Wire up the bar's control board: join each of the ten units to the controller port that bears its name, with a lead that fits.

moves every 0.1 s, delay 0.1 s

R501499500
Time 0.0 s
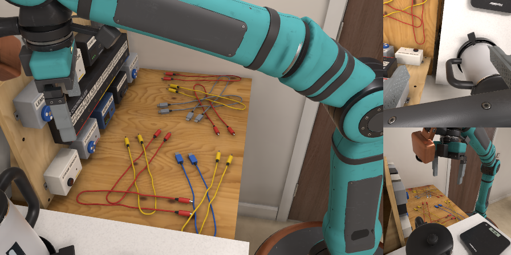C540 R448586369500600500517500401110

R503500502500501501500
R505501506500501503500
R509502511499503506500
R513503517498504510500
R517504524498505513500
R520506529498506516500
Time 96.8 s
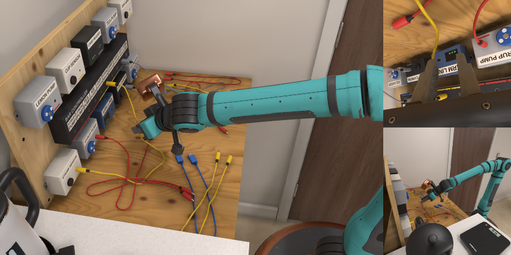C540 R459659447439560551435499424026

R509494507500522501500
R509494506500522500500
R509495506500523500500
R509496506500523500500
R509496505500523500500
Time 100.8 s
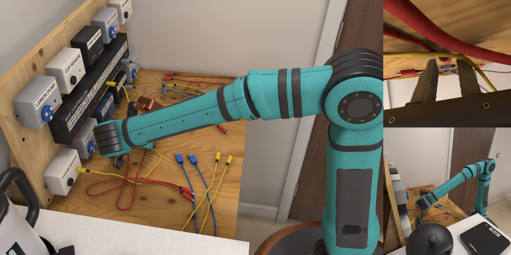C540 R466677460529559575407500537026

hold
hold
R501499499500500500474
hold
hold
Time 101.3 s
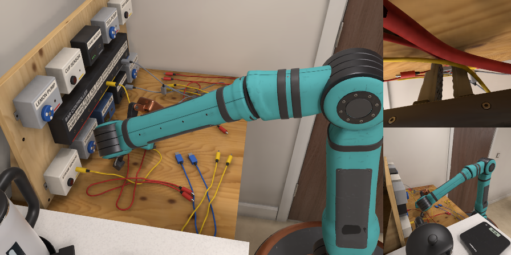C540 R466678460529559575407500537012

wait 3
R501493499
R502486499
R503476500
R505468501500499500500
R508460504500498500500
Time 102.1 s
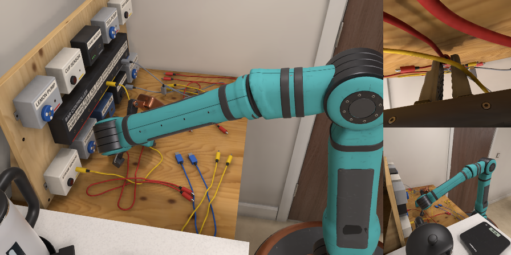C540 R466674460529559575407500537012

R512454505500496500500
R516450507500495501500
R517449506500493501500
R515450503500490501500
R512455497500486500500
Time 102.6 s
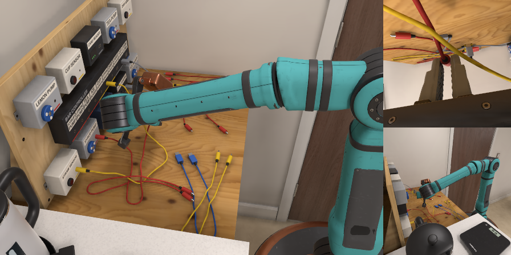C540 R470657462525560576405500531012

R506464490500482500500
R501473484501480500500
R497482479501478500500
R495486477500478500500
R494489475500477500500
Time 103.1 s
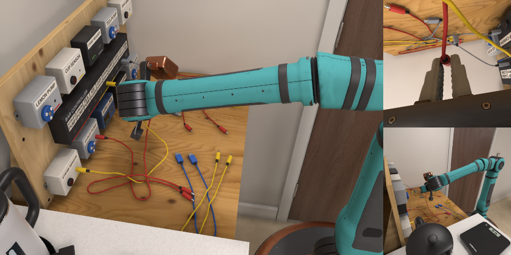C540 R471645458506560580400500508012

R493491474500477501500
R493491474500477501500
R492491473500477501500
R493490474499477500500
R493490474499477500500
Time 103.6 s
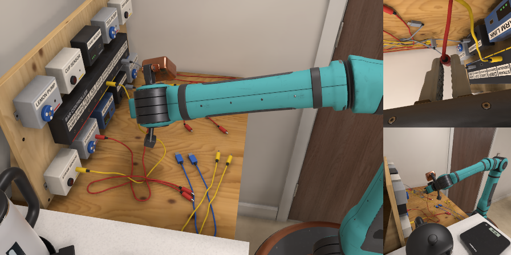C540 R468642448482560578402500478012

R493491473499477500500
R492492473500477501500
R490493475500477501500
R489495477500477501500
R487496479500477501500
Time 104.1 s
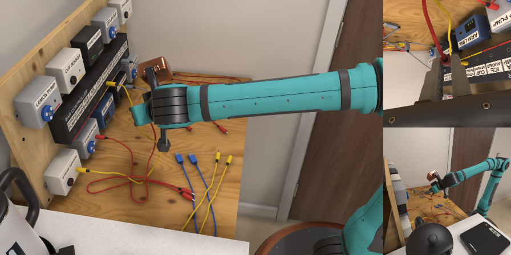C540 R465639439460560569413500450012

R485498481500477501500
R484499482500477500500
R483501483500477500500
R482502483499477500500
R481502483499477500500
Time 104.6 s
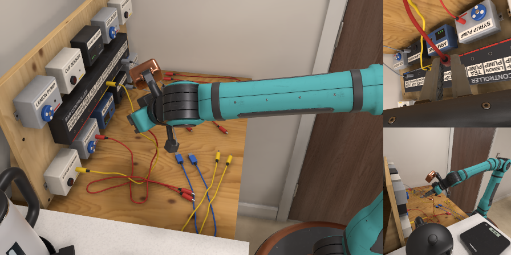C540 R458639432441560554432500426012

R482502483499477501500
R482502484500477501500
R482502485500478501500
R481502486500480501500
R480502488500481501500
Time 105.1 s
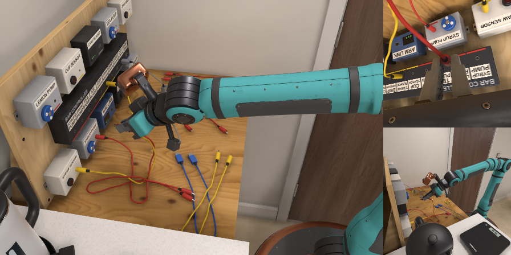C540 R451640425428560534457500410012

R477502490500483501500
R471503494500484501500
R465504497500487501500
R463505500500490500500
R466503502
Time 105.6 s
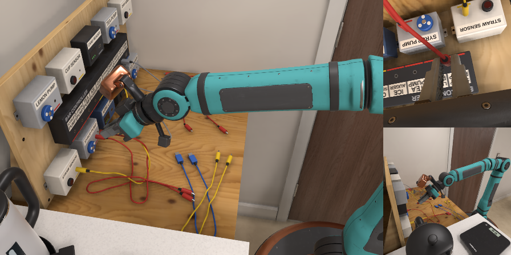C540 R440642423422560518477500403012

R473501503
R480499503
R488499501
hold
hold
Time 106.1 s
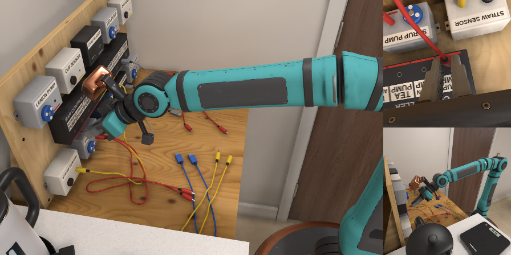C540 R431643424422560515481500402012

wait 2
R501498500
R500498500
R499498501
R497498501
R496499501
R496499501
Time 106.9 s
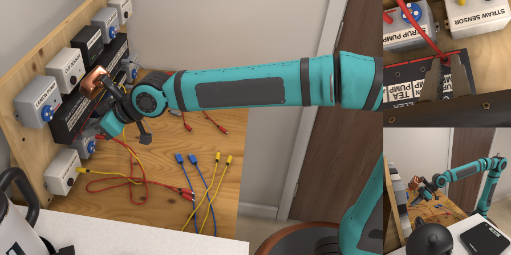C540 R430643424421560515481500402012

R496498501
R497498501
R498498501
R499498500
R499498500
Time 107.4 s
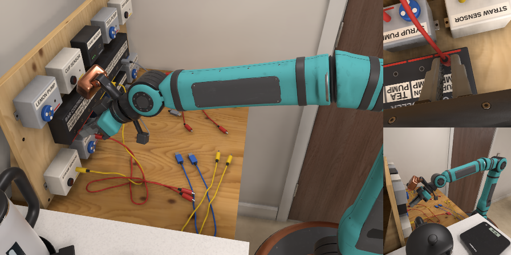C540 R428643424421560515481500402012

hold
hold
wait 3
R500499500
hold
R498499500
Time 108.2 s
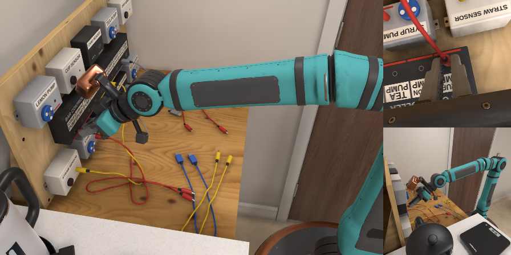C540 R428643424421560515481500402012

R498498500
R497498500
R497498500
R497499501
hold
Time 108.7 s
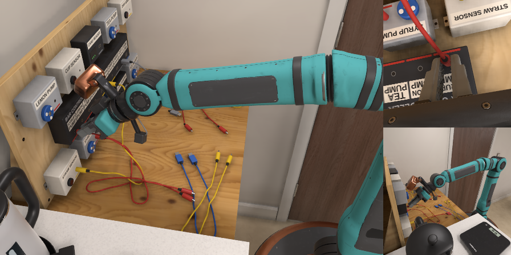C540 R427643424422560515481500402012

R498499500500499501500
R498499500
hold
hold
hold
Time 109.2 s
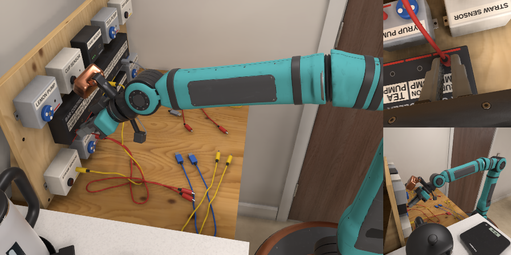C540 R426643425422560515481499402012

R498499500
R497499500
R496499501
R495499501
R494499501
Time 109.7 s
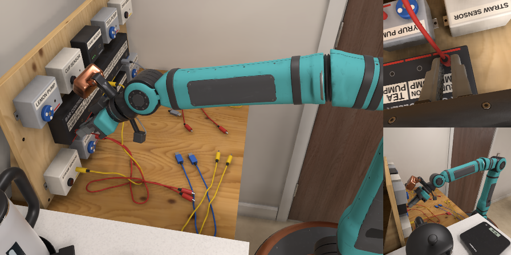C540 R426643425422560515481499402012

R494499501
R495499501
R495499501
hold
R494499501
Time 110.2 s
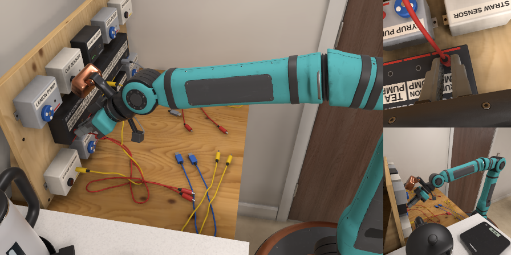C540 R425643425422561515481499402012

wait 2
R495499501
R496499501
R498499501
R499499500
R500499500
R501498500
R502498500
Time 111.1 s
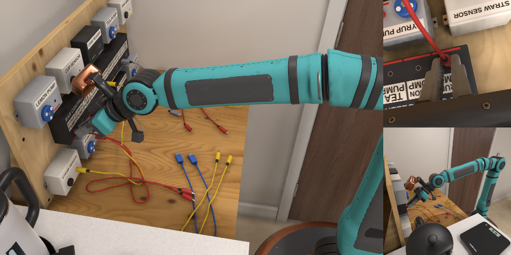C540 R425643425422560515481499402012

hold
R503498500
hold
hold
R502498500500501500515
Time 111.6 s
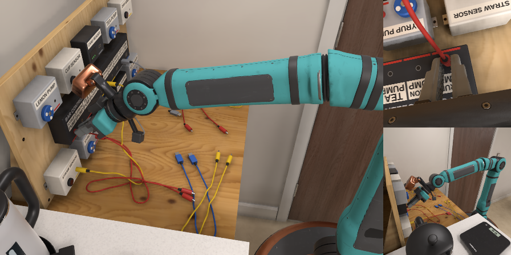C540 R425643425421560514482499402012

R502498500500501500510
hold
hold
R502498499
R504496499
R506493498
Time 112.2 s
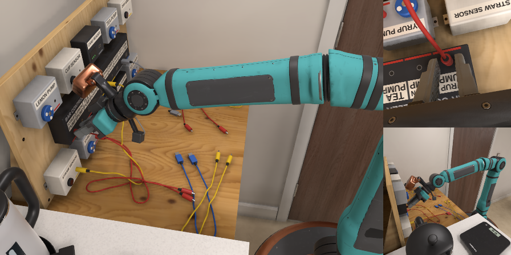C540 R425643425421560515481499402022

R509490498
R510488498
R510487498
R509488498
R507490498
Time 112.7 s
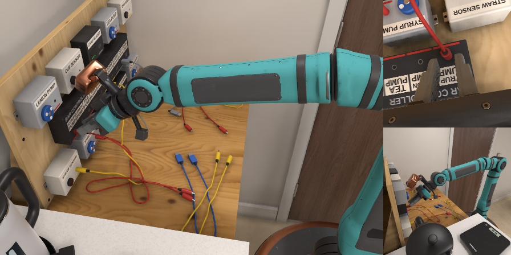C540 R428639424421560515481499402022

R506493499
R504495499
hold
hold
hold
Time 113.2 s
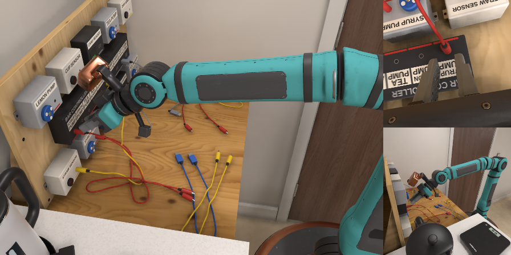C540 R430637424421560515481499402022

R507499500500501500506
R514499500500503500500
R524498501500506500500
R532498501500508500500
R541498501500510500500
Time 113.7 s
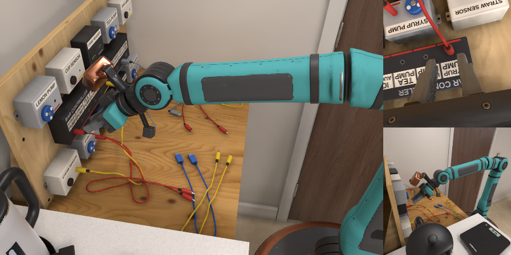C540 R434637424422560518477499403028

R548498502500512500500
R553499502500514500500
R554501502500516500500
R551505503500518500500
R546509504500519500500
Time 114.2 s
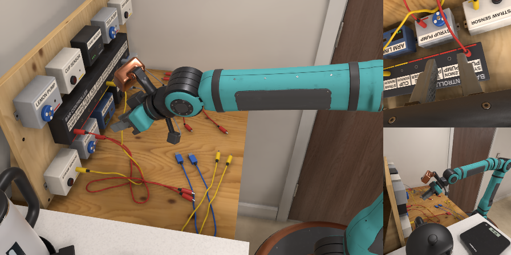C540 R452637425426560530461499408028

R540514504500520500500
R535516504501520500500
R532518504501520500500
R529519505501520500500
R528519505500521500500
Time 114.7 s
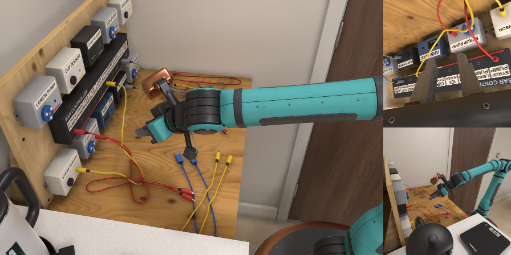C540 R466643426436560549439499421028

R528520504500521500500
R528519504500521500500
R528520504500521500500
R528520505500520500500
R528521505500520500500
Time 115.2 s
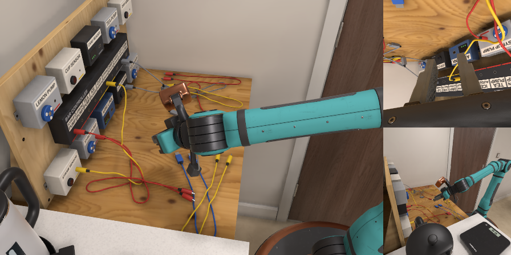C540 R477651428451559564420499440028

R528523505500520500500
R526525505500519500500
R522530506500517500500
R518533508500514499500
R511534509
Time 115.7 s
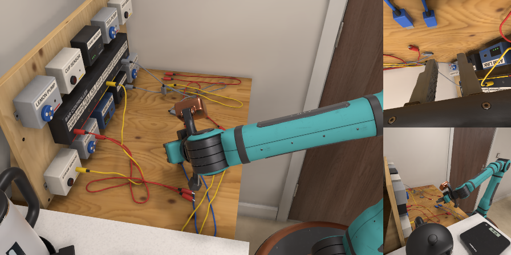C540 R486661430468559574408498461028

R505532509500505499500
R501526507
R500520505
R500513503
hold
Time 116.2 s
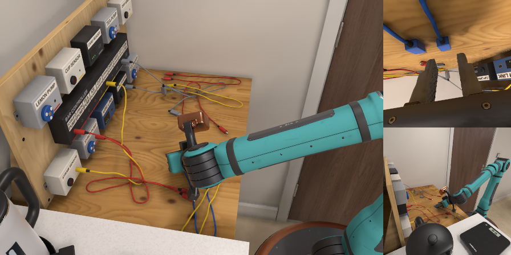C540 R488672433473559576406499467028

hold
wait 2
R500500501
R500501502
R499504504500501500500
R499506504
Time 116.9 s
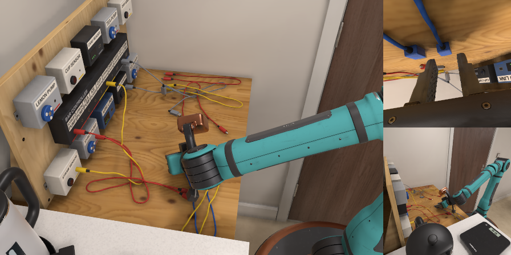C540 R488674433473559576406499467028

R500508504
R500508502
R501507501
R501505500
R501503500
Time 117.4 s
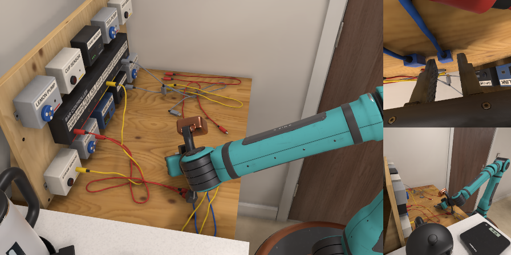C540 R487677434474559576405499468028

hold
hold
R500499500500500500472
hold
hold
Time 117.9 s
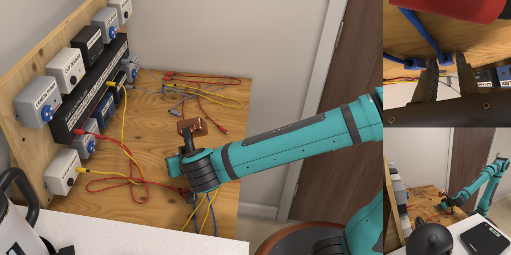C540 R487677434474559576405499468016

R501499500
hold
hold
R501494500
R501488500
R500479503500498500500
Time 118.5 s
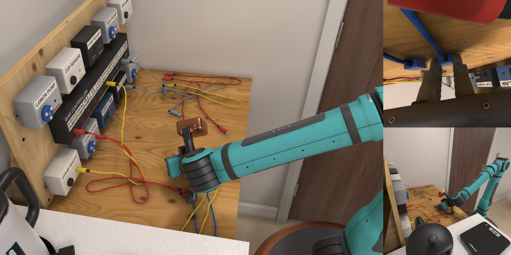C540 R487677434474560576405499468016

R498474507500495500500
R495476515500490500500
R492480522500486500500
R490487528500482500500
R488492531500480501500
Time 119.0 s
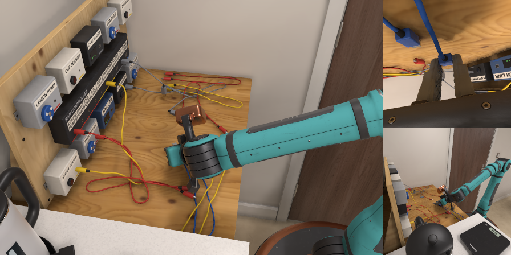C540 R486670438468560573408500461016

R488495532500479501500
R488496532500479501500
R489496531500479501500
R489495529500480501500
R491495526500483501500
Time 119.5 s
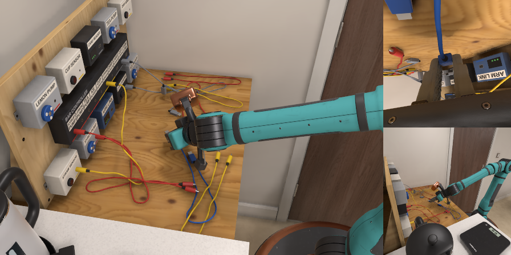C540 R481668450450561562422499438016

R493496523500485501500
R494497519500488500500
R495497516501489500500
R495497514501491500500
R496497513501492501500
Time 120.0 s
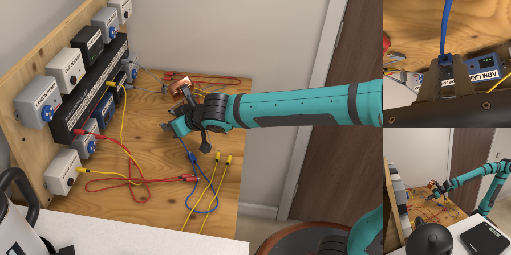C540 R477667458439561550436499423016

R497498512500492501500
R497498511500493500500
R497498511500493500500
R497497511500493500500
R497498511500492500500
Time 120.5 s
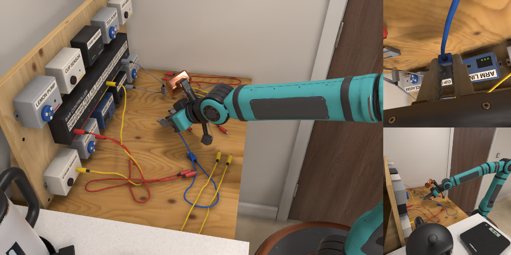C540 R476667463434561544444499417016

R497498511500492500500
R495498512500491500500
R492498513500490500500
R487498515500488500500
R481499517500486500500
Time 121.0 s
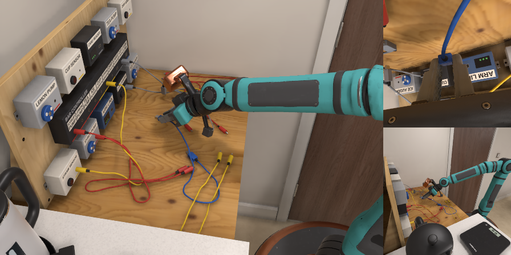C540 R474666468430561536453499412016

R472500518500483501500
R464501518500482501500
R458502516500483501500
R455501514501486501500
R455501510501490500500
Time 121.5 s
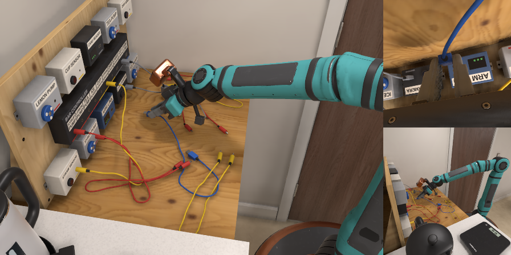C540 R463667474424561521472499404016

R457500507
R462499505
R468498504500499501500
R475498503
R481498503
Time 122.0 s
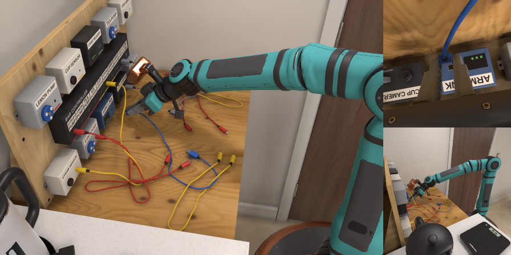C540 R447668478422561515481499402016

hold
R494498500
hold
hold
hold
